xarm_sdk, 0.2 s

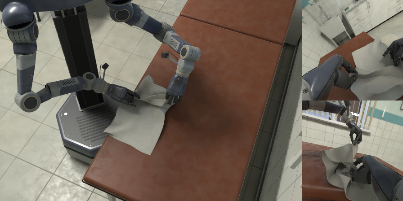R 284 186 729, 15 66 -73, 75 40 52, 0, tips 20 61 116, 21 77 125, 5 39 121, -12 51 120, -28 103 103. L 422 317 837, -10 -10 -99, -73 68 0, 2, tips 13 -39 122, 23 -51 126, 4 -61 123, -14 -50 123, -27 -49 109. Camera 1214 -85 2073, -53 21 -82, 36 93 0
right.set_servo_cartesian([284.2, 185.9, 729.2, 144.7, -26.0, 135.2])
right.set_gripper_position(0)
right.move_thumb(20.2, 61.4, 116.4)
right.move_index(20.7, 77.2, 125.2)
right.move_middle(4.8, 38.8, 120.7)
right.move_ring(-11.8, 51.5, 120.1)
right.move_little(-28.3, 102.8, 103.1)
left.set_servo_cartesian([422.5, 316.7, 836.6, 179.9, -8.0, -133.0])
left.set_gripper_position(16)
left.move_thumb(13.5, -39.0, 122.1)
left.move_index(22.8, -50.8, 125.9)
left.move_middle(3.8, -60.6, 122.8)
left.move_ring(-13.6, -50.2, 122.8)
left.move_little(-27.2, -49.1, 109.0)

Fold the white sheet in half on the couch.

right.set_servo_cartesian([282.5, 185.9, 727.9, 145.1, -25.9, 135.3])
right.move_thumb(19.3, 71.9, 109.0)
right.move_index(20.2, 61.1, 122.2)
right.move_middle(5.0, 37.5, 120.5)
right.move_ring(-11.6, 51.4, 120.0)
right.move_little(-28.2, 103.0, 102.9)
left.set_servo_cartesian([423.0, 318.6, 838.2, 180.0, -7.9, -132.9])
left.set_gripper_position(4)
left.move_thumb(18.0, -63.9, 109.5)
left.move_index(18.6, -29.6, 115.7)
left.move_middle(4.1, -59.8, 122.4)
left.move_ring(-12.7, -47.9, 121.7)
left.move_little(-28.0, -49.8, 109.0)
